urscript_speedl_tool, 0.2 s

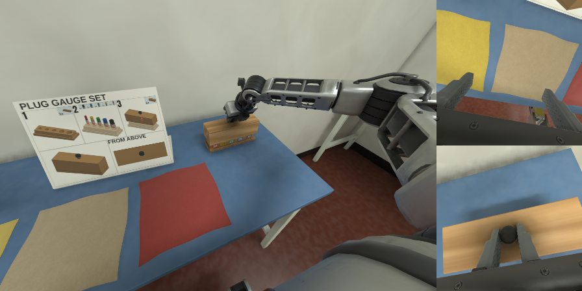R 60 341 535, -22 82 53, 93 0 37, 25. L -502 244 113, 0 100 0, 94 0 34, 110. Base. Head -20 43. Camera 1332, 0 68 73, 100 0 0

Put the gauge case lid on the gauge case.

speedl(in_tool([-0.011, 0.001, 0.018, 0.00, 0.00, 0.00]), a=5) # right
rq_move(254) # right
speedl(in_tool([0.000, 0.000, 0.000, 0.00, 0.00, 0.00]), a=5) # left
rq_move(0) # left
set_base([0.000, 0.000, 0.00])
set_head([0.00, 0.00])
